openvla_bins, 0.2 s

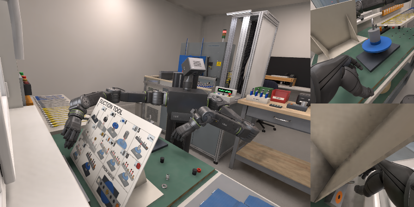R -363 169 665, -39 89 -23, 60 6 -80, 24, tips 12 21 104, 20 57 106, 6 58 105, -8 34 55, -18 33 50. L 119 190 869, -24 78 58, 89 -6 45, 38, tips 13 -5 105, 13 -73 105, 5 -37 62, -9 -34 55, -18 -32 50. Base. Camera 1273, 8 -96 -27

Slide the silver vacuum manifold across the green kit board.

127 134 125 127 126 129 76 128 128 128 128 128 128 128 128 128 128 128 128 128 128 128 128 128 128 128 128 128 120 128 128 128 128 128 128 128 128 128 128 128 128 128 128 128 128 128 128
